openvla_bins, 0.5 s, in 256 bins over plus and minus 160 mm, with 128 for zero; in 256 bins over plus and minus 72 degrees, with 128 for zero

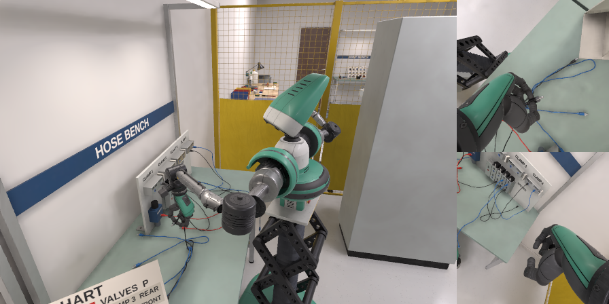R 284 -179 1673, 1 92 40, -100 -3 8, 10, tips 18 29 106, 17 65 108, 7 44 74, -10 41 66, -21 39 59. L -213 283 1028, -51 73 46, -80 -59 5, 0, tips 17 -36 106, 19 -57 107, 7 -45 63, -10 -42 56, -22 -42 51. Base. Camera 886, -1 -92 -40

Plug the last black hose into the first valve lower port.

128 128 128 128 128 128 28 128 128 128 128 128 128 128 128 128 128 128 128 128 128 128 134 51 119 142 130 142 0 128 128 128 128 128 128 128 128 128 128 128 128 128 128 128 128 128 128
